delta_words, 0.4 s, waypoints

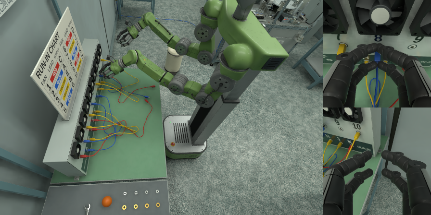R -219 724 1044, -76 56 -33, -40 1 92, 15, tips 18 -16 147, 18 15 147, -18 16 146, -18 -16 147. L -296 776 765, -82 57 -6, -7 0 100, 0, tips 18 4 145, 18 -5 146, -18 -7 146, -18 8 146. Base. Camera 941, 9 82 56, 99 -11 0

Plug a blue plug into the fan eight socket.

R right 1 up 1 open 1t500500500i500500500m500500500r500500500 L left 13 up 1 near 1 tipaway 0t500469477i500545462m500544463r500455463 B500500500
